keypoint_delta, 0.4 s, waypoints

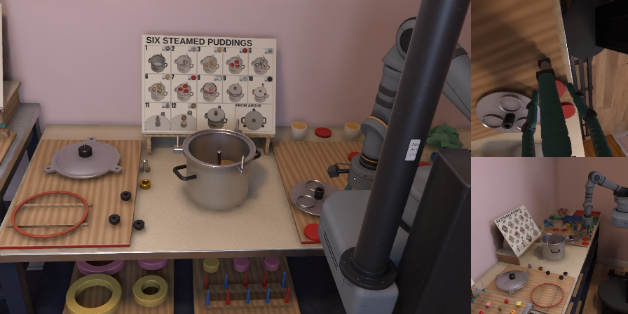R 376 836 1006, 0 100 0, 53 0 -85, 79. Base. Camera 864, 4 54 84, 100 -7 0

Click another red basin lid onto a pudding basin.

R499504500 B500500500
